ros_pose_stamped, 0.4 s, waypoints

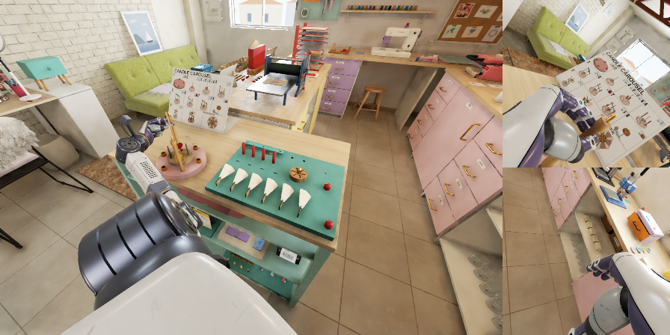R 514 -137 253, 0 0 -100, 96 -29 0, 96, tips 15 -12 123, 21 106 124, 4 106 125, -13 107 122, -28 104 102. L 281 843 162, 99 7 -11, 7 -100 1, 8, tips 15 -35 124, 24 -57 125, 6 -58 125, -10 -43 56, -22 -42 51. Head 51 42. Camera 103 65 549, 47 58 -67, 77 -63 0
right_pose: {position: {x: 0.5141, y: -0.1366, z: 0.2528}, orientation: {x: 0.805, y: 0.594, z: 0.001, w: 0.001}}
right_gripper: {position: 0.0960}
right_thumb: {thumb_x: 0.0150, thumb_y: -0.0119, thumb_z: 0.1231}
right_index: {index_x: 0.0211, index_y: 0.1056, index_z: 0.1242}
right_middle: {middle_x: 0.0040, middle_y: 0.1062, middle_z: 0.1253}
right_ring: {ring_x: -0.0125, ring_y: 0.1067, ring_z: 0.1216}
right_little: {little_x: -0.0281, little_y: 0.1044, little_z: 0.1022}
left_pose: {position: {x: 0.2806, y: 0.8427, z: 0.1624}, orientation: {x: -0.745, y: -0.029, z: -0.666, w: 0.021}}
left_gripper: {position: 0.0082}
left_thumb: {thumb_x: 0.0146, thumb_y: -0.0345, thumb_z: 0.1239}
left_index: {index_x: 0.0237, index_y: -0.0575, index_z: 0.1251}
left_middle: {middle_x: 0.0061, middle_y: -0.0579, middle_z: 0.1248}
left_ring: {ring_x: -0.0098, ring_y: -0.0429, ring_z: 0.0559}
left_little: {little_x: -0.0218, little_y: -0.0418, little_z: 0.0508}
head: {pan: 0.886, tilt: 0.733}

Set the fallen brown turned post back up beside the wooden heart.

right_pose: {position: {x: 0.5139, y: -0.1366, z: 0.2527}, orientation: {x: 0.805, y: 0.594, z: 0.001, w: 0.001}}
left_pose: {position: {x: 0.2789, y: 0.8438, z: 0.1614}, orientation: {x: -0.745, y: -0.029, z: -0.666, w: 0.021}}
left_gripper: {position: 0.0000}
left_thumb: {thumb_x: 0.0158, thumb_y: -0.0482, thumb_z: 0.1194}
left_index: {index_x: 0.0222, index_y: -0.0505, index_z: 0.1227}
left_middle: {middle_x: 0.0063, middle_y: -0.0522, middle_z: 0.1220}
left_ring: {ring_x: -0.0099, ring_y: -0.0431, ring_z: 0.0558}
left_little: {little_x: -0.0212, little_y: -0.0410, little_z: 0.0515}
